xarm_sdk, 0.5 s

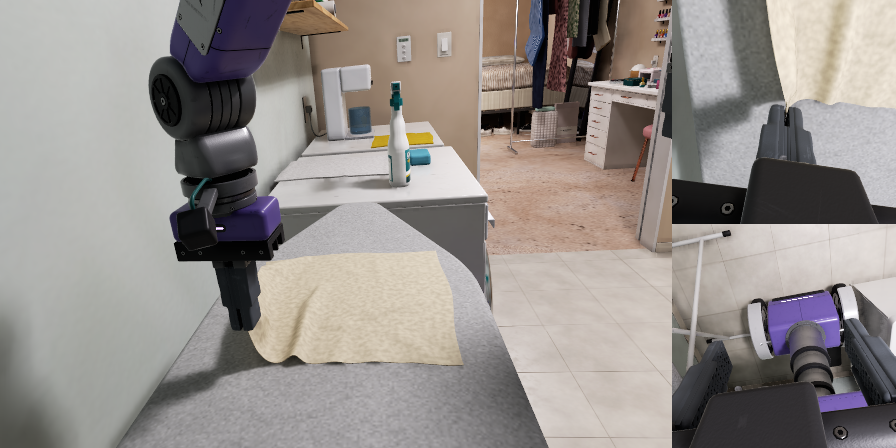R 428 32 1072, 0 0 -100, 0 -100 0, 94. L 260 577 943, 0 1 -100, -7 -100 -1, 2. Camera -125 418 1185, 93 13 -35, 10 -99 -10
right.set_servo_cartesian([428.2, 32.4, 1072.3, -180.0, 0.0, 0.0])
right.set_gripper_position(850)
left.set_servo_cartesian([259.6, 577.1, 943.5, -179.7, 0.0, -4.0])
left.set_gripper_position(18)

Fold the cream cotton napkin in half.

right.set_servo_cartesian([428.3, 32.6, 1072.2, -180.0, 0.0, 0.0])
left.set_servo_cartesian([258.1, 500.9, 973.3, -179.8, 0.0, -2.6])
left.set_gripper_position(51)
